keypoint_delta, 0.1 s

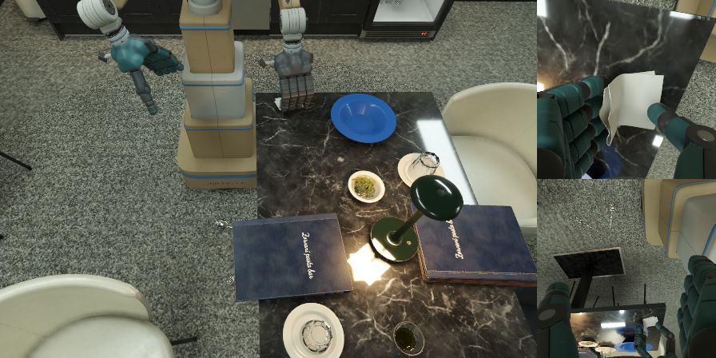R -339 749 800, 37 93 -4, 11 0 99, 156, tips 0 -96 181, 43 93 184, 14 93 184, -14 93 184, -43 93 184. L 105 851 863, 6 97 -25, -24 25 94, 58, tips 0 43 180, 43 -41 184, 14 -41 184, -14 -41 184, -43 -41 184. Camera 1630, 2 86 51, 100 -2 0

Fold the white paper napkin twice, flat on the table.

R500500500t500500500i500500500m500500500r500500500l500500500 L498501509508496471500498505t500486497i500506499m500506499r500506499l500506499
